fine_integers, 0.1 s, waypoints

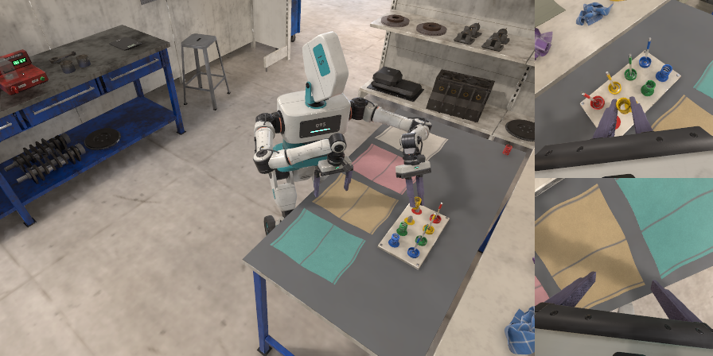R 438 -52 921, 0 0 -100, 0 -100 0, 128. L 628 241 944, 57 0 -82, 0 -100 0, 29. Base. Camera 1481 -596 2052, -72 18 -67, 26 97 -2
43769,-5213,92133,31411,-3,7,12800,62813,24137,94444,-29975,65,-9355,2851,0,0,0

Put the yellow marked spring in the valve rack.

43695,-5253,92152,31412,-5,5,12800,64057,22597,92823,-30012,233,-9469,2074,-2,2,1
